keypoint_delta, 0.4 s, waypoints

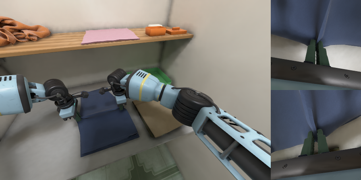R -87 464 362, -3 100 -1, -33 0 94, 10. L -307 464 286, 4 100 0, 33 -1 -94, 5. Base. Head -3 42. Camera 1321, 0 67 74, 100 0 0

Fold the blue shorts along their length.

R500480501499500503502501495 L500480500497501505500501496 B500500500 E499500
